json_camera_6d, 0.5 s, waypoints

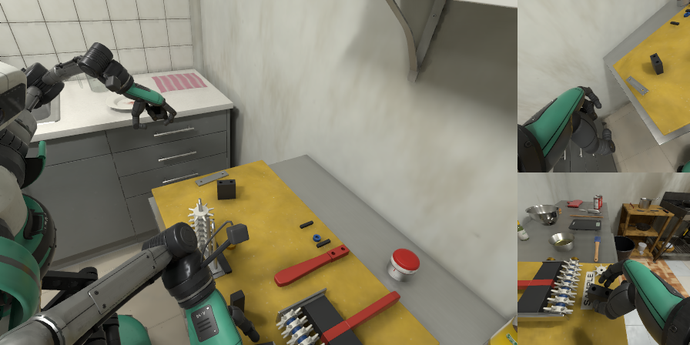R -4 287 456, 49 64 60, 19 59 -78, 34, tips 15 22 125, 24 71 125, 7 71 125, -10 40 66, -22 39 60. L -299 -128 827, -5 80 59, -87 25 -42, 28, tips 16 -17 107, 16 -77 107, 6 -44 74, -10 -40 66, -22 -39 60. Base. Camera 613, 6 -80 -59
{"right": {"position": [-0.004, 0.287, 0.456], "rotation": [0.852, -0.497, -0.163, 0.194, 0.590, -0.784], "gripper": 0.034, "thumb": [0.015, 0.022, 0.125], "index": [0.024, 0.071, 0.125], "middle": [0.007, 0.071, 0.125], "ring": [-0.010, 0.040, 0.066], "little": [-0.022, 0.039, 0.060]}, "left": {"position": [-0.299, -0.128, 0.827], "rotation": [0.485, 0.539, -0.689, -0.873, 0.249, -0.419], "gripper": 0.028, "thumb": [0.016, -0.017, 0.107], "index": [0.016, -0.077, 0.107], "middle": [0.006, -0.044, 0.074], "ring": [-0.010, -0.040, 0.066], "little": [-0.022, -0.039, 0.060]}, "base": [0.000, 0.000, 0.000]}

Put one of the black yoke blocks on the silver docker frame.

{"right": {"position": [-0.006, 0.296, 0.463], "rotation": [0.851, -0.499, -0.161, 0.198, 0.591, -0.782], "gripper": 0.005, "thumb": [0.015, 0.033, 0.125], "index": [0.024, 0.061, 0.125], "middle": [0.007, 0.061, 0.125], "ring": [-0.010, 0.040, 0.066], "little": [-0.021, 0.039, 0.059]}, "left": {"position": [-0.299, -0.128, 0.826], "rotation": [0.485, 0.539, -0.689, -0.873, 0.250, -0.419], "gripper": 0.028, "thumb": [0.016, -0.018, 0.107], "index": [0.016, -0.076, 0.108], "middle": [0.006, -0.044, 0.074], "ring": [-0.010, -0.040, 0.065], "little": [-0.021, -0.039, 0.060]}, "base": [0.000, 0.000, 0.000]}
